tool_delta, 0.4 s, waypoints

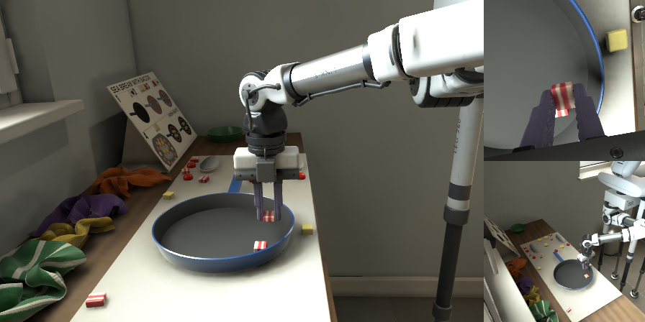R 31 319 651, 0 100 0, 99 0 -11, 21. Base. Camera 391, -2 31 95, 100 6 0

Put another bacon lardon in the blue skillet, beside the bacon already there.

R498500502500500500498 B500500500
